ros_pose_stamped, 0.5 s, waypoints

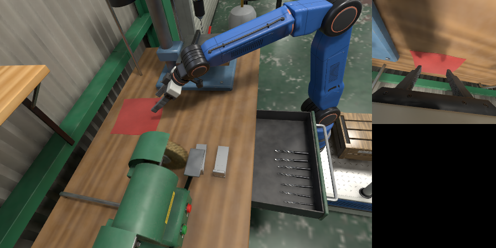R 1016 232 268, 73 10 -68, -12 99 1, 82. Camera 614 802 895, 30 -57 -77, -95 -23 -20
pose: {position: {x: 1.0164, y: 0.2315, z: 0.2684}, orientation: {x: -0.056, y: 0.915, z: 0.028, w: 0.398}}
gripper: {position: 0.0824}

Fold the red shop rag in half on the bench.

pose: {position: {x: 1.0508, y: 0.2326, z: 0.2383}, orientation: {x: -0.057, y: 0.910, z: 0.026, w: 0.409}}
gripper: {position: 0.0794}
